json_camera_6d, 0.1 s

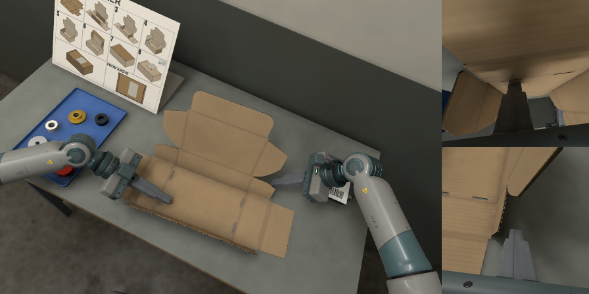R 168 109 859, -63 22 75, 32 -80 51, 0. L -156 146 806, 74 53 40, 31 -81 51, 0. Camera 806, 14 -49 -86
{"right": {"position": [0.168, 0.109, 0.859], "rotation": [-0.710, -0.555, -0.433, 0.319, -0.802, 0.506], "gripper": 0.000}, "left": {"position": [-0.156, 0.146, 0.806], "rotation": [-0.595, 0.254, 0.763, 0.305, -0.806, 0.507], "gripper": 0.000}}

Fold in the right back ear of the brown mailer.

{"right": {"position": [0.145, 0.127, 0.855], "rotation": [-0.709, -0.558, -0.431, 0.323, -0.800, 0.506], "gripper": 0.000}, "left": {"position": [-0.160, 0.156, 0.821], "rotation": [-0.628, 0.239, 0.741, 0.305, -0.800, 0.517], "gripper": 0.000}}
